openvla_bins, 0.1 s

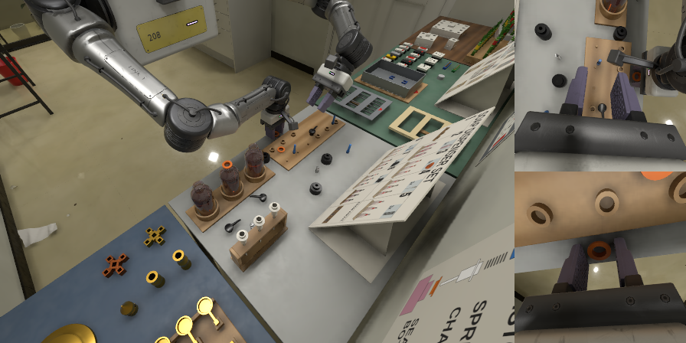R 65 -150 876, 3 63 78, -72 56 -41, 36. L 179 -202 700, -52 81 28, -64 -59 50, 32. Base. Camera 608, -3 -63 -78

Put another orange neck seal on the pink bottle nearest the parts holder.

128 128 128 128 128 128 0 128 128 128 128 128 128 88 128 128 128
